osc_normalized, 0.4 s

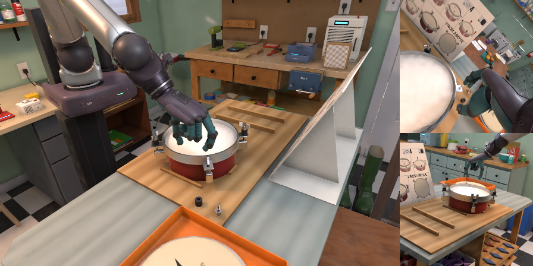R 639 21 143, 0 1 -100, 89 45 0, 52, tips 15 13 125, 23 80 126, 6 80 125, -10 40 66, -22 39 59. Base. Camera 1039 -318 469, -64 58 -50, 69 72 -5

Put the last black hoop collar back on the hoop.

[0.214, -0.191, -0.278, 0.001, -0.003, -0.119, 0.25, 0.000, 0.074, 0.000, 0.000, -0.054, 0.001, 0.000, -0.052, 0.000, 0.000, -0.007, -0.001, 0.000, 0.000, 0.000, 0.000, 0.000, 0.000]
